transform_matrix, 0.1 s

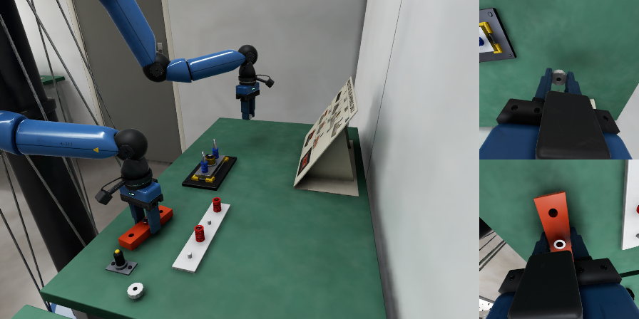R 264 -185 22, 0 0 -100, 91 -42 0, 42. L 503 348 131, 0 0 -100, 50 87 0, 29. Base. Camera 556 -762 512, -7 88 -46, 100 7 -3
right matrix: 0.419 0.908 0.000 0.264 0.908 -0.419 -0.003 -0.185 -0.003 0.001 -1.000 0.022; gripper: 0.042
left matrix: -0.869 0.495 0.000 0.503 0.495 0.869 0.002 0.348 0.001 0.001 -1.000 0.131; gripper: 0.029
base: 0.000 0.000 0.000

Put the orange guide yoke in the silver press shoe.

right matrix: 0.418 0.908 0.000 0.265 0.908 -0.418 -0.003 -0.185 -0.002 0.001 -1.000 0.052; gripper: 0.032
left gripper: 0.000
